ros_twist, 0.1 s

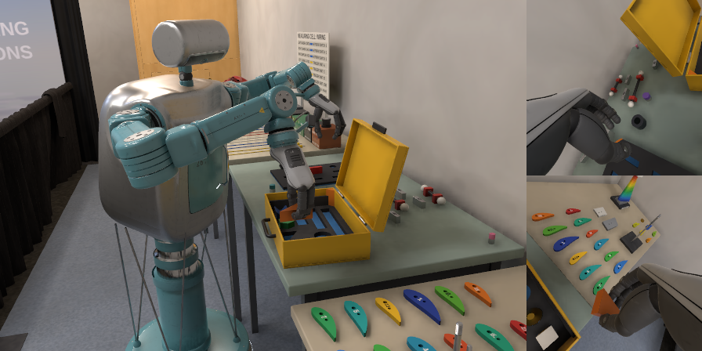R 525 -258 972, -18 20 -96, 68 -68 -27, 19, tips 15 28 124, 22 65 125, 4 61 125. L 425 332 983, 0 0 -100, -100 -1 0, 36, tips 15 -21 124, 21 -72 125, 4 -72 125. Base. Camera 822 -1072 1347, -39 86 -33, 92 40 -5

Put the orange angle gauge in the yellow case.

right_twist: {linear: {x: -0.040, y: 0.172, z: 0.080}, angular: {x: -0.09, y: 0.03, z: 0.65}}
right_gripper: {position: 0.005}
right_thumb: {thumb_x: 0.000, thumb_y: 0.000, thumb_z: 0.000}
right_index: {index_x: 0.000, index_y: 0.000, index_z: 0.000}
right_middle: {middle_x: 0.000, middle_y: 0.000, middle_z: 0.000}
left_twist: {linear: {x: 0.000, y: 0.000, z: 0.000}, angular: {x: 0.00, y: 0.00, z: 0.00}}
left_gripper: {position: 0.036}
left_thumb: {thumb_x: 0.000, thumb_y: 0.000, thumb_z: 0.000}
left_index: {index_x: 0.000, index_y: 0.000, index_z: 0.000}
left_middle: {middle_x: 0.000, middle_y: 0.000, middle_z: 0.000}
cmd_vel: {linear: {x: 0.000, y: 0.000}, angular: {z: 0.00}}
